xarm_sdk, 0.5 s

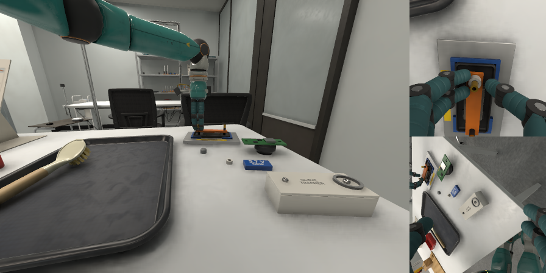R 436 -257 960, 23 60 -77, -27 -72 -64, 109, tips 0 -64 145, 12 63 146, -12 62 147. L 656 255 804, 0 0 -100, 94 33 0, 17, tips 0 18 145, 12 -17 147, -12 -17 147. Base. Head 22 17. Camera 178 36 922, 88 36 -29, 38 -92 0
right.set_servo_cartesian([436.5, -257.4, 959.9, -140.0, 0.1, -20.7])
right.set_gripper_position(738)
right.move_thumb(0.0, -64.1, 145.2)
right.move_index(11.5, 62.7, 146.4)
right.move_middle(-11.5, 62.3, 146.9)
left.set_servo_cartesian([655.7, 254.8, 803.6, -179.9, 0.0, 109.3])
left.set_gripper_position(116)
left.move_thumb(0.0, 17.7, 145.2)
left.move_index(11.5, -16.5, 146.6)
left.move_middle(-11.5, -16.8, 146.6)
base.move(0.0, 0.0, 0.0)
head.move(22.4, 17.1)

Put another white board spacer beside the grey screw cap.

right.set_servo_cartesian([436.3, -257.4, 960.0, -140.0, 0.1, -20.8])
right.set_gripper_position(740)
right.move_thumb(0.0, -63.8, 145.3)
right.move_index(11.5, 62.6, 146.8)
right.move_middle(-11.5, 61.7, 146.8)
left.set_gripper_position(51)
left.move_thumb(0.0, 12.5, 144.2)
left.move_index(11.5, -11.5, 146.6)
left.move_middle(-11.5, -11.5, 145.8)
head.move(22.5, 17.0)
